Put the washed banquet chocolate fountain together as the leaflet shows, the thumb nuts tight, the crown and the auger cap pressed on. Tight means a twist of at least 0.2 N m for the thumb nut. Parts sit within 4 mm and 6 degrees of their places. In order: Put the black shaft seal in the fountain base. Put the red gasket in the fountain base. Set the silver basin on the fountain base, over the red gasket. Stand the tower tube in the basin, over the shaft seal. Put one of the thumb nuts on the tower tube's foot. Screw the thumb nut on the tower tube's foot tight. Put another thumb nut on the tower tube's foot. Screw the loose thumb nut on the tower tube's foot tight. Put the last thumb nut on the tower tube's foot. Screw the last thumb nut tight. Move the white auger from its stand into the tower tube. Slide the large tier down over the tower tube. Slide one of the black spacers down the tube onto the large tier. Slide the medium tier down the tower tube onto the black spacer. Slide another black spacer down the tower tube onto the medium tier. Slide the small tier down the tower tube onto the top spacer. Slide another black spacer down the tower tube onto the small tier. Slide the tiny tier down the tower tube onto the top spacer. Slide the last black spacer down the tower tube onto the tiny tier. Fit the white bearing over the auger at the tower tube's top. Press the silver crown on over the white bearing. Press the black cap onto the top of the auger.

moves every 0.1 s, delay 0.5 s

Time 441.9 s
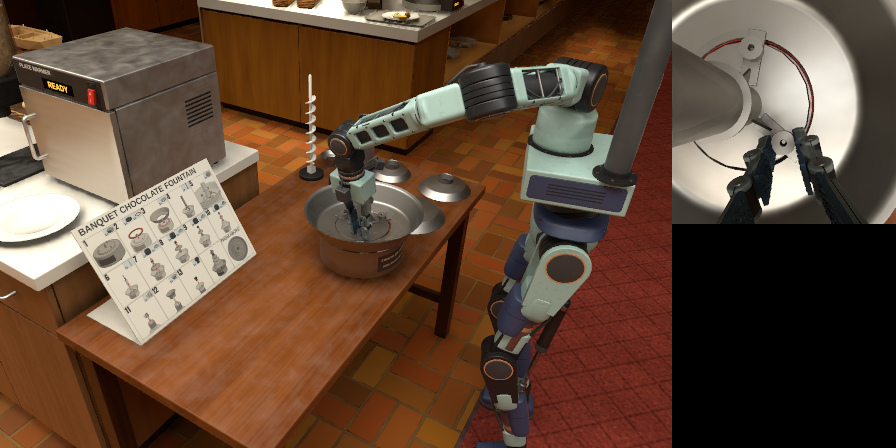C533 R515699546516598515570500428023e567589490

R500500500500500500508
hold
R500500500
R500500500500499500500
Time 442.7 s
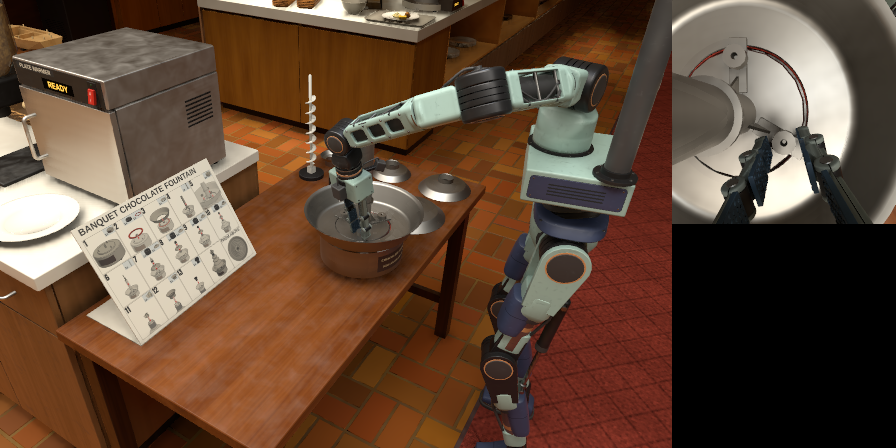C533 R515699546517598514562500422031e566590490

R501499499500467500500
R502500499500466500500
R502500499500466500500
R502500500501466500500e507483499
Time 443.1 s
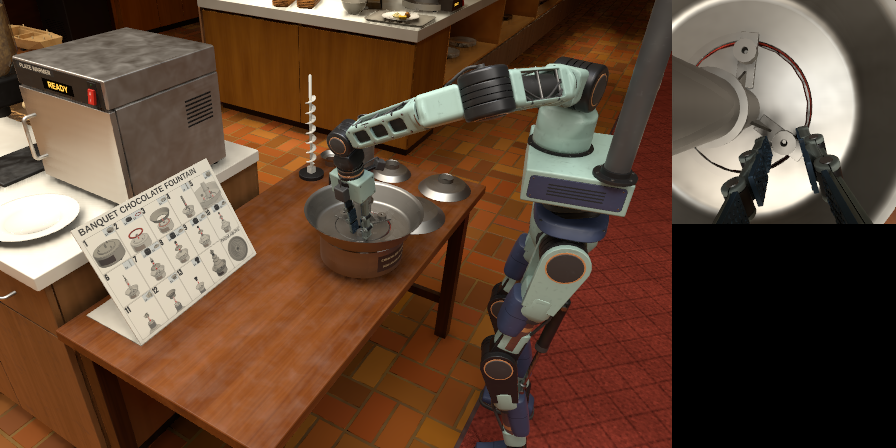C533 R515699546513598517578500438031e568588489

R501499500500466500500
R501499500500467500500
R501500501500466500500e500476512
R502500500500467500500
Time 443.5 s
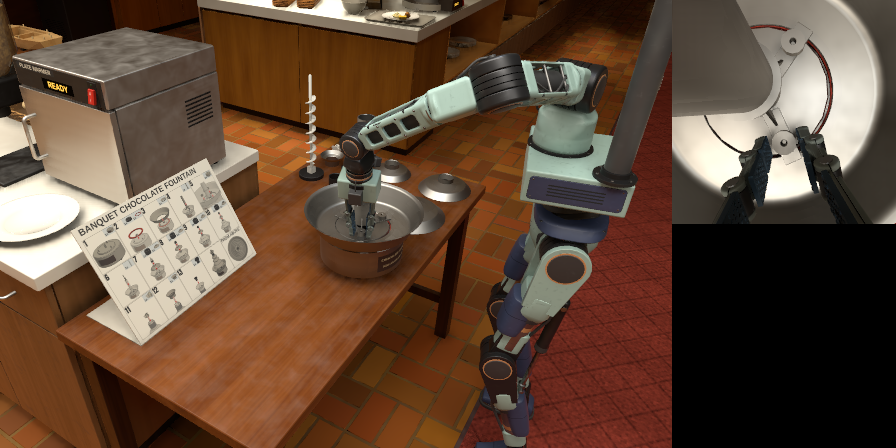C533 R515699545503598521599500484031e572582487

R502500500500473500500
R501499501500480500500
R500500501500488500500
R500500500
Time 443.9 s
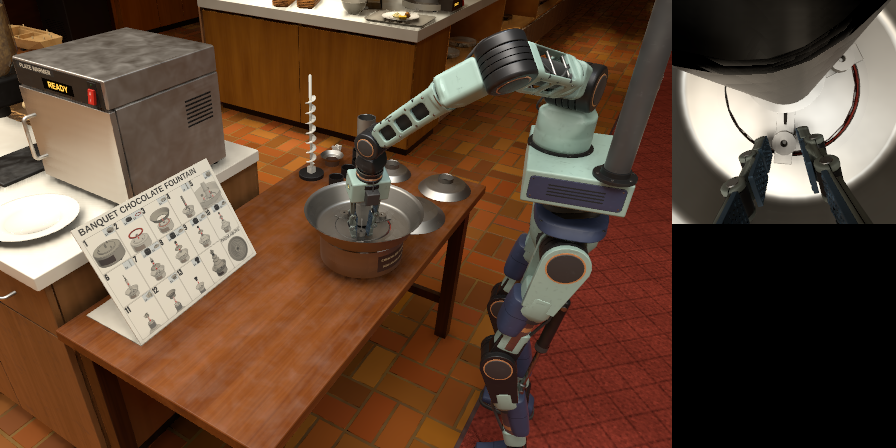C533 R516699545492598520594501535031e573572490

hold
hold
R500500500500500500485
hold
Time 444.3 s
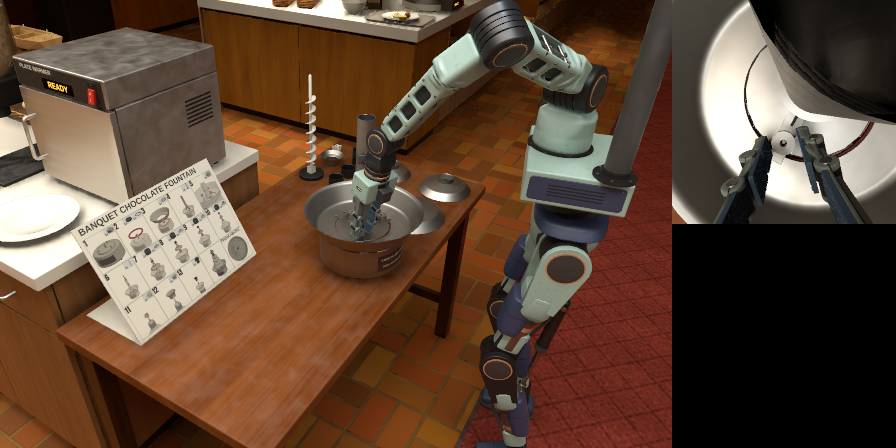C533 R517699545486598517579501562031e571564497

R500500500
hold
hold
hold
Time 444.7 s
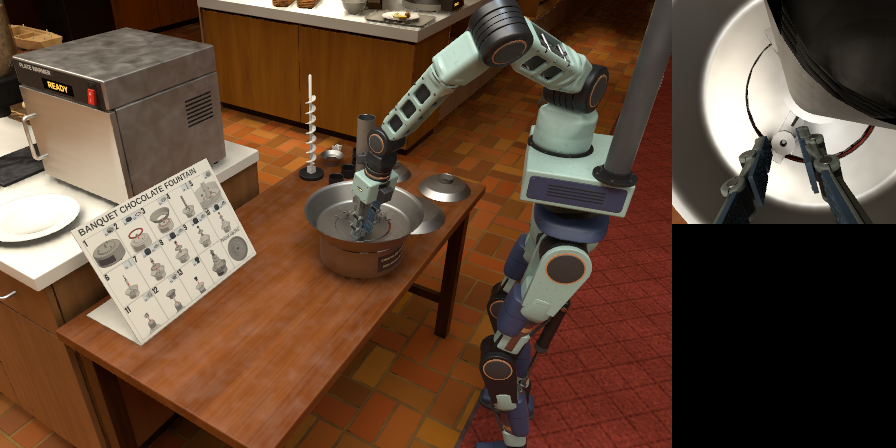C533 R517699545486598517578501562028e571564497

R500500500500508500504
R499500500500517500500
R499500500500525500500e506524477
R499500500500531500500
R498500500501534500500
R498500500501534501500
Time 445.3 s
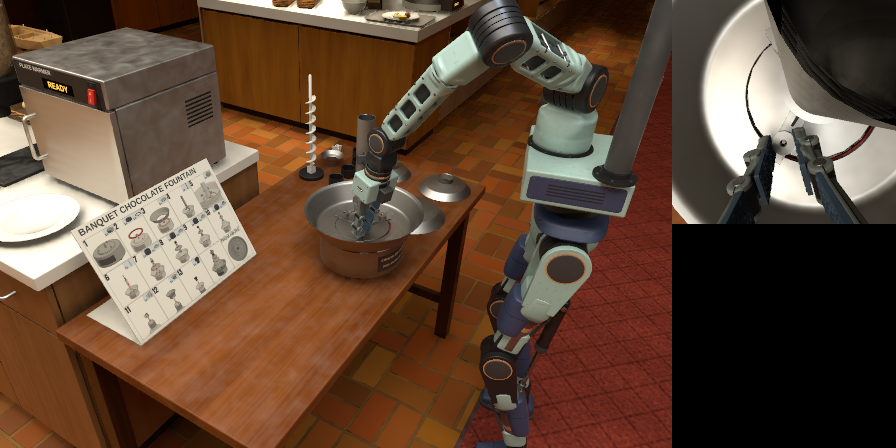C533 R517699545486598517579501561022e571565496

R498500500500534501500
R498500500500534501500e496520497
R498500501500534501500
R498500501501534501500
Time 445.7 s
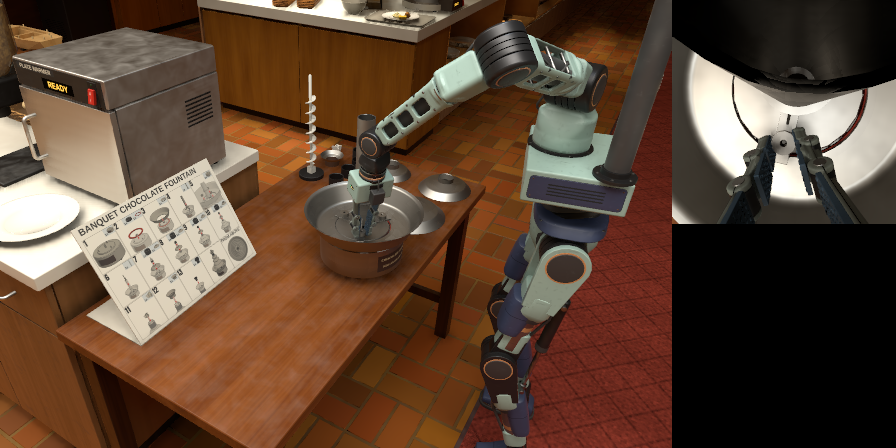C533 R516699545495598520597500525023e573576488

R498500501501534501500
R498500501500533501500e492512505
R499500501500527501500
R499500501501519501500
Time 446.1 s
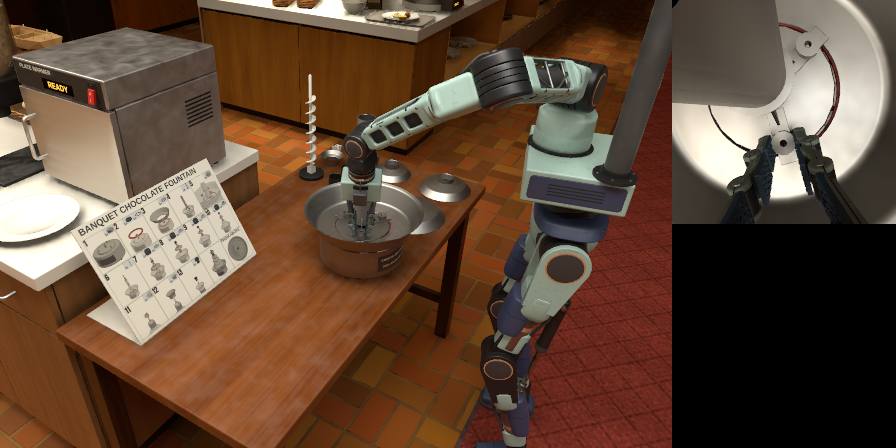C533 R515699545506598520597499474023e571585487

R499500501501511501500
hold
hold
R499500500500500501514
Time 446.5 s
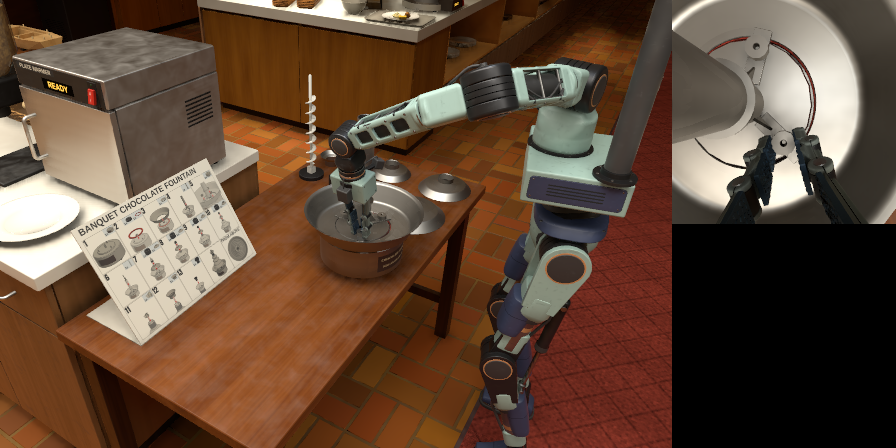C533 R515699546515598515572499431023e567590489

R499500500500500500508
hold
hold
R501500500500498501500
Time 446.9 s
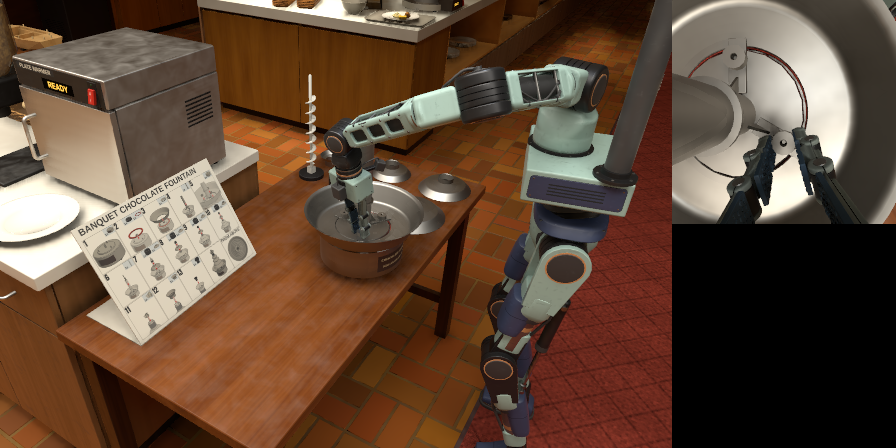C533 R515699546517598513562500421023e566590490

R501500500500492501500
R501500499500484500500
R501500499500475500500
R501500499500469500500e511493491
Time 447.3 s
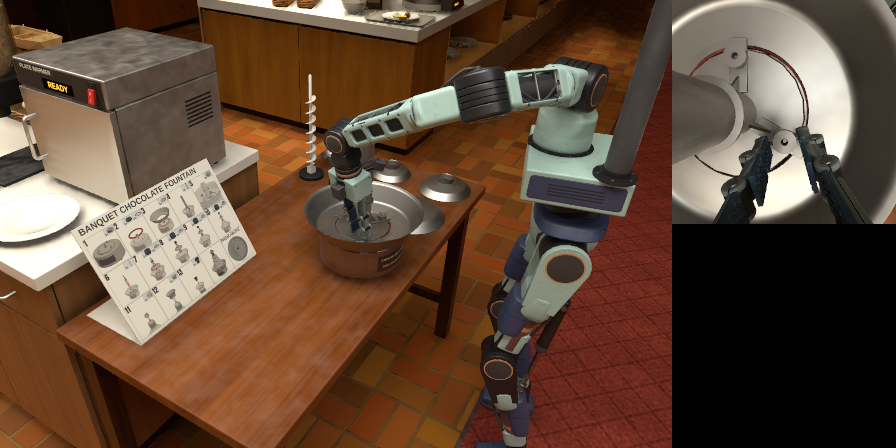C533 R514699547517598513562500421031e566590490

R502500499501466500500
R502500499501466500500
R501500499500466500500
R502500501500467500500e505483500
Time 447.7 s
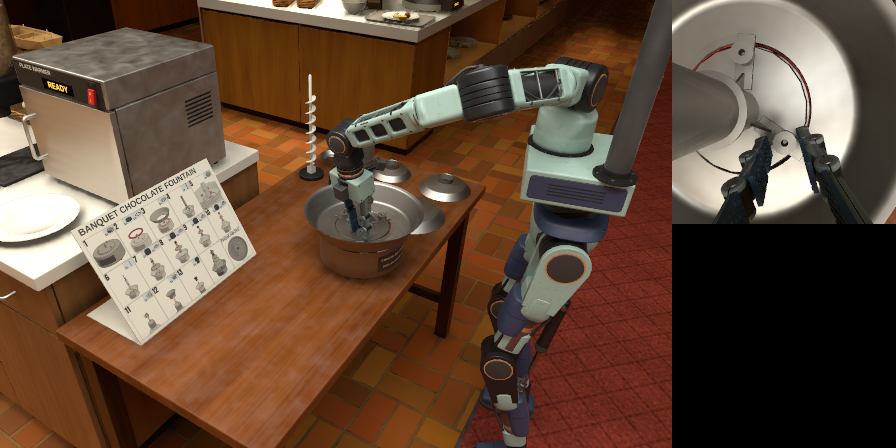C533 R515699546514598516574500433031e568588489

R502500500500466500500
R502500500500466500500
R501500501500466500500
R501499501500467500500e497476517
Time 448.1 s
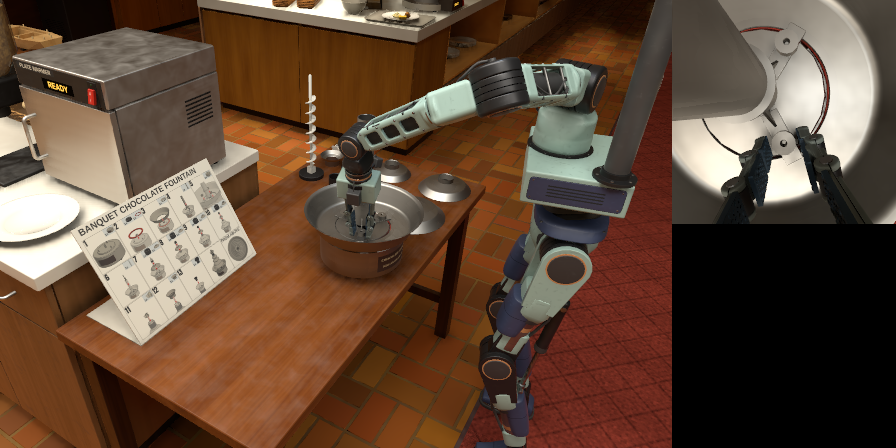C533 R515699545504598521597501478031e572582486

R501499500500473500500
R501500500500480500500
R500500500500489499500
hold
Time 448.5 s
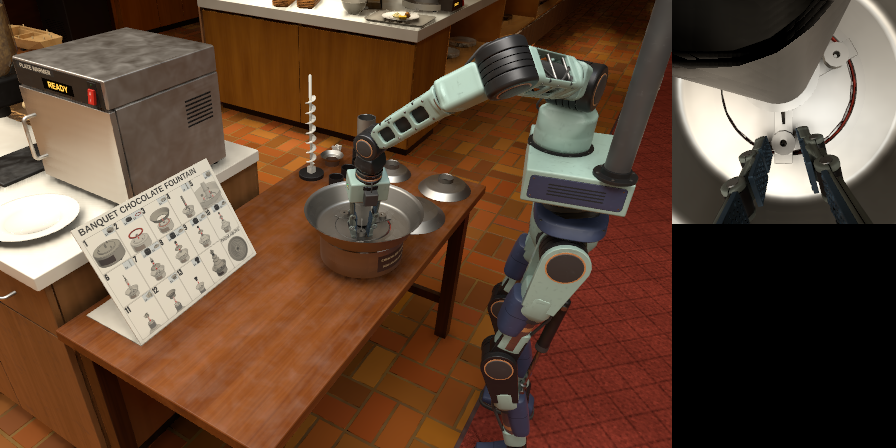C533 R516699545493598520596501529031e572572490

hold
R500500500500500500500
hold
hold
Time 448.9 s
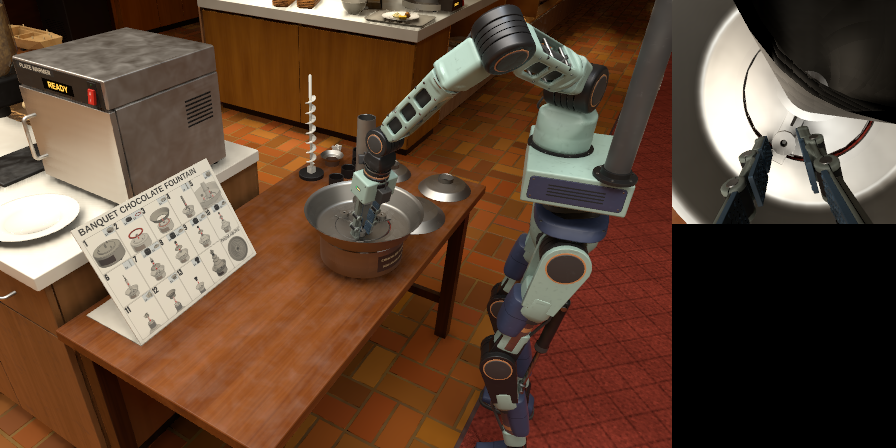C533 R517699545486598517579501561031e571565496

R500500500500500500485
hold
hold
R500500500
hold
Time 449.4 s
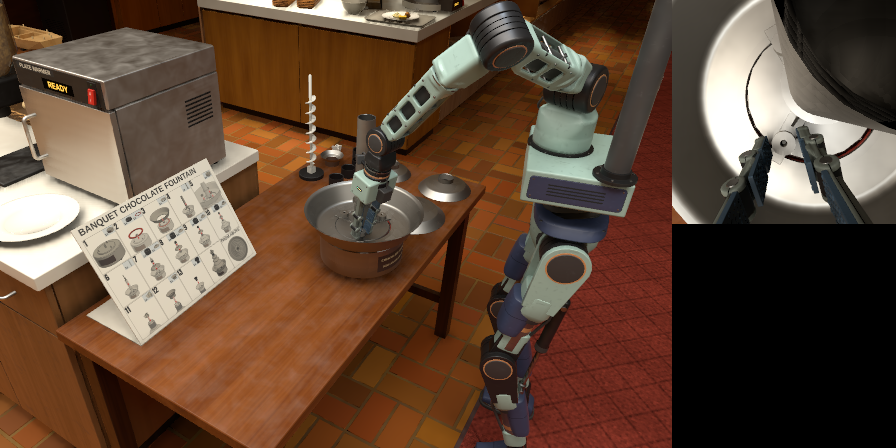C533 R516699545487598516578500562031e571565496

hold
R500500500500508500504
R500500500500517500500
R499500499500525500500
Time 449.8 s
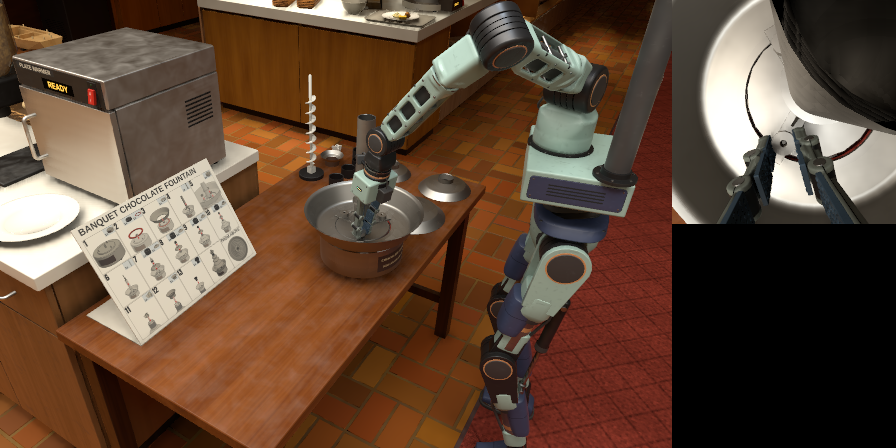C533 R517699545487598516578500562022e571565496

R499500499500531501500
R499500499501533501500
R498500500501533501500e501526487
R498500500500534501500
R498500500500534501500
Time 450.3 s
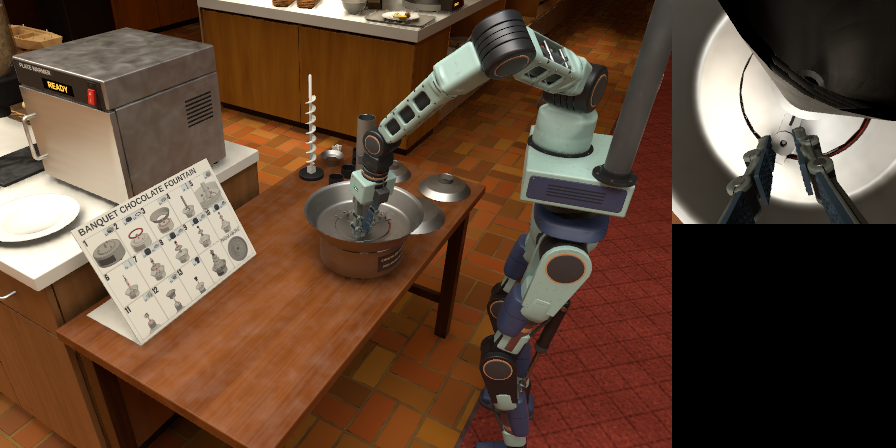C533 R516699545491598519590500543023e572570491

R498500500500534501500
R498500501500534501500e493516502
R498500501500534501500
R498500501501532501500
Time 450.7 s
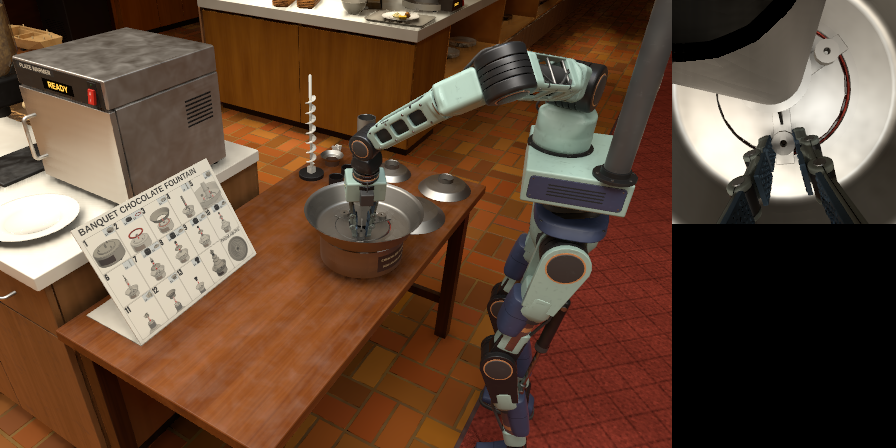C533 R515699545502598521600500493023e572581486

R499500501501527501500
R499500501501520501500
R499500500500511501500
hold
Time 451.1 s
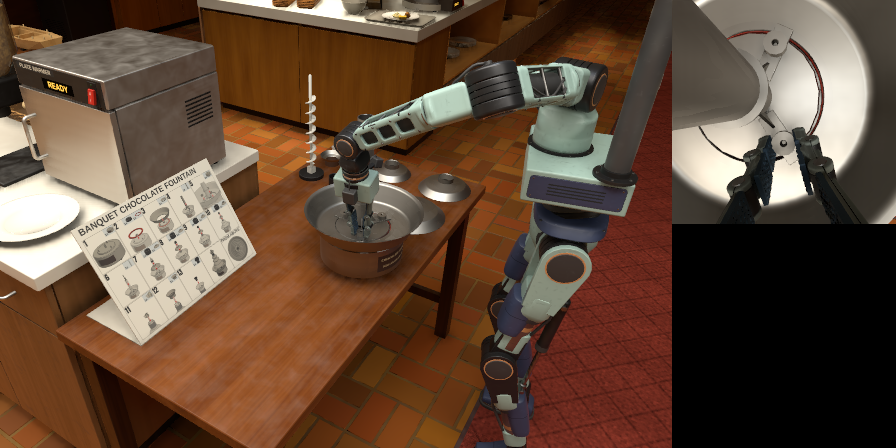C533 R515699546512598518583499445023e568588488

hold
R499500500500500500514
R499500500500500500508
hold
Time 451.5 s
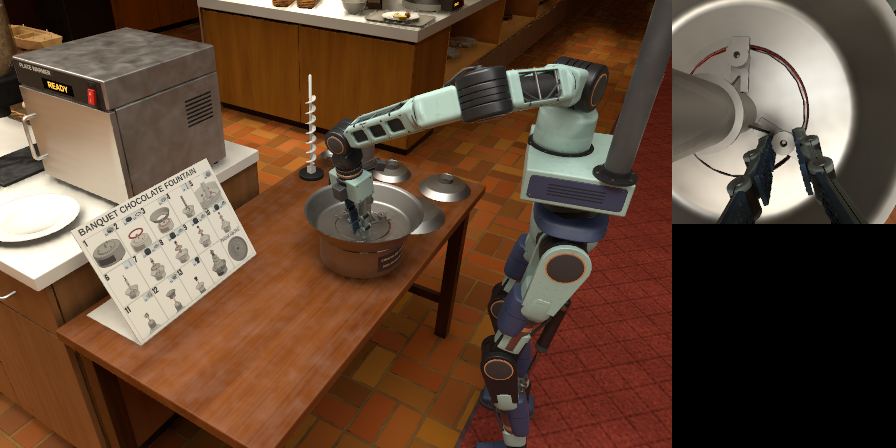C533 R515699546517598513562500422023e566590490

hold
R501500500500499500500
R501500500500492500500e505501495
R501500499500484500500
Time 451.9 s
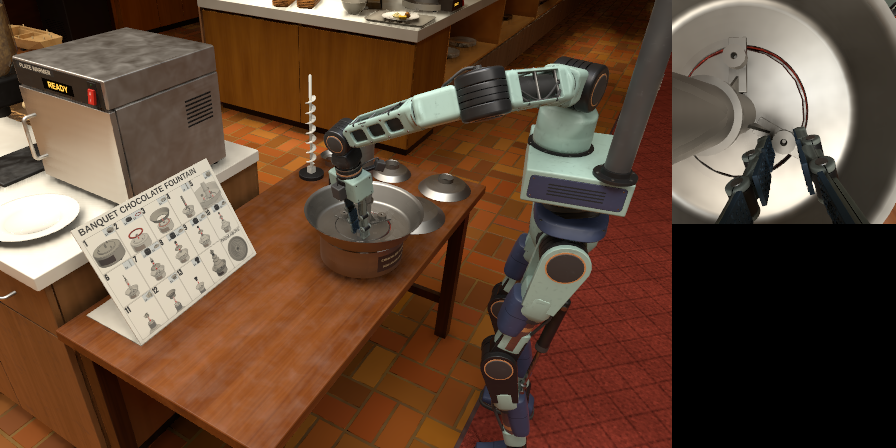C533 R514699546517598513562500421035e565590491

R501500499500475500500
R501500499500469500500
R501500499500466500500e511489491
R501500500501466501500
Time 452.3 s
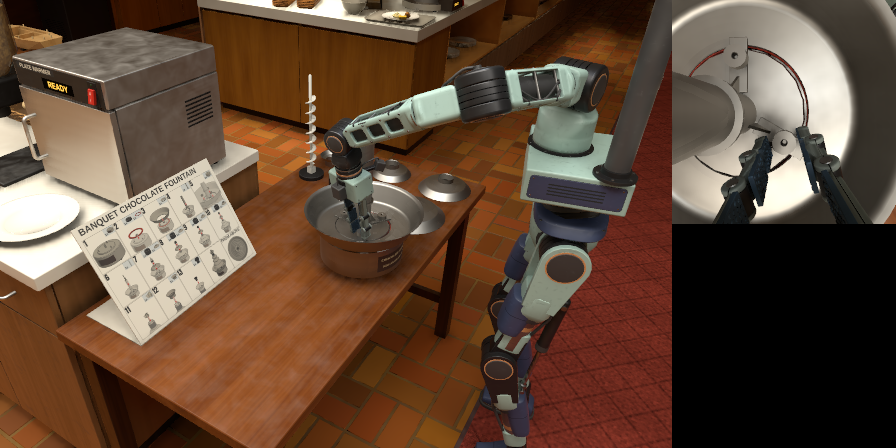C533 R515699546516598514566500425031e566590490

R502500499500466500500
R502500500500467500500
R501500500500466500500
R502500500500466500500e503479506
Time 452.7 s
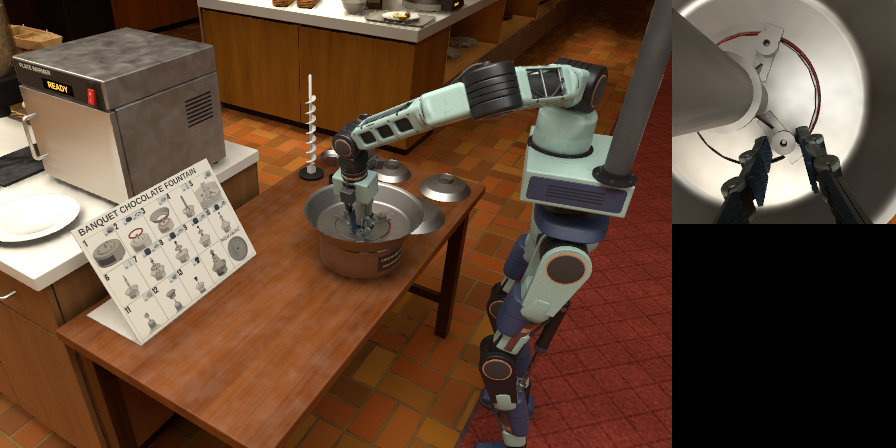C533 R515699546509598519591500459031e570586487

R502499500500466500500
R501500501500468500500
R501500501500473500500
R501500501500479500500
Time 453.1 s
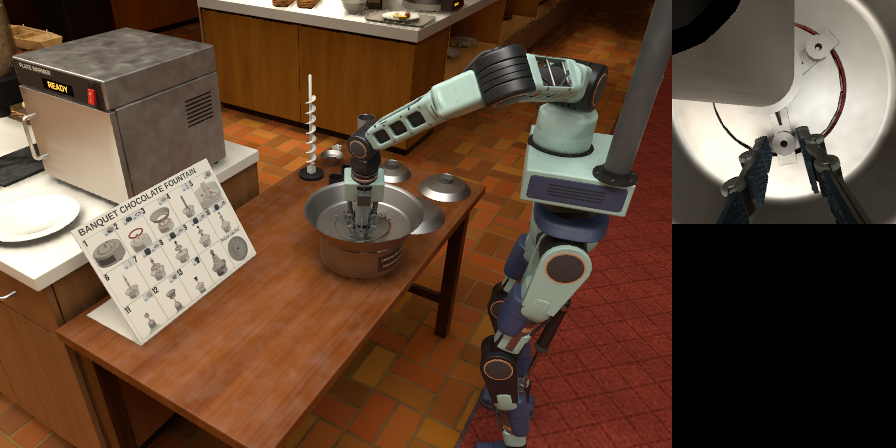C533 R516699545497598521600501510031e573578487

R500499500500488500500
hold
hold
hold
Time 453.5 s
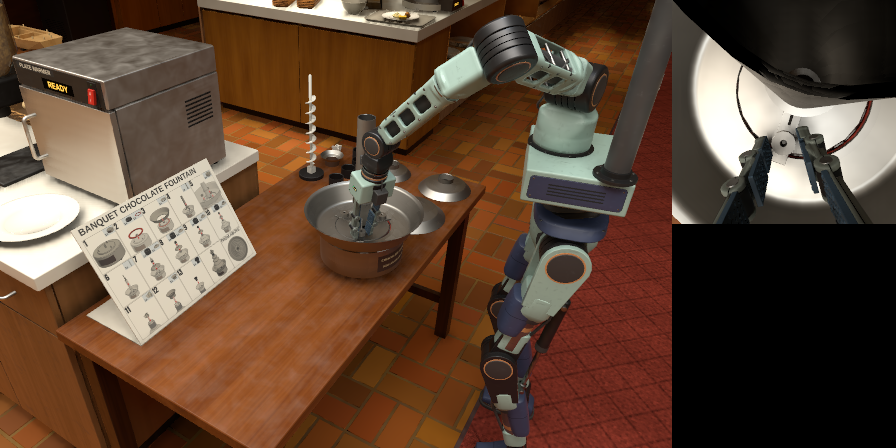C533 R516699545488598518585501553031e572567494

R500500500500500500485
hold
hold
hold
hold
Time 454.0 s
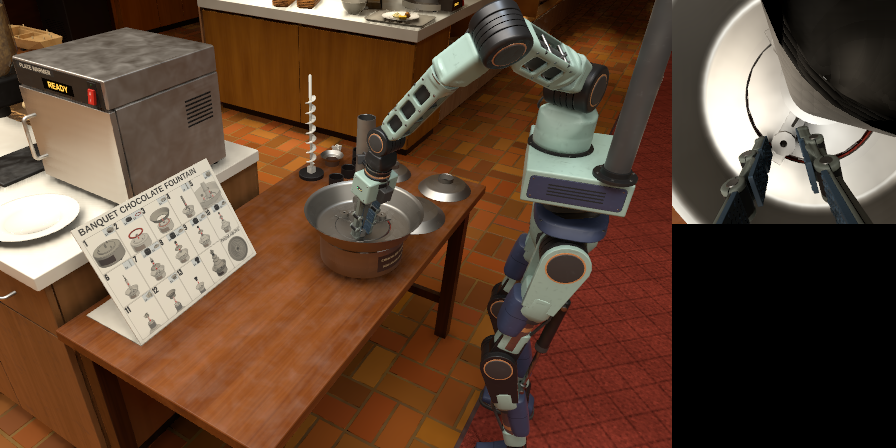C533 R516699545486598516578501562031e571564497

hold
R500501500500504500500
R500501499500509500504
R500501499500514500500
